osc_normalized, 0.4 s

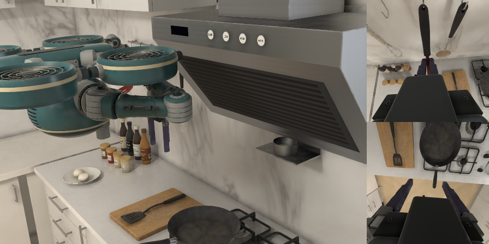R 239 -161 440, 0 0 -100, 0 -100 0, 80. L 501 352 578, 68 0 -74, 0 -100 0, 8. Camera -482 -1370 1000, 53 78 -32, 81 -58 -5

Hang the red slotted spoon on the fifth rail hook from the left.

[0.000, 0.000, 0.000, 0.000, 0.000, 0.000, -1.00, 0.059, -0.012, -0.133, 0.001, -0.254, 0.004, 1.00]
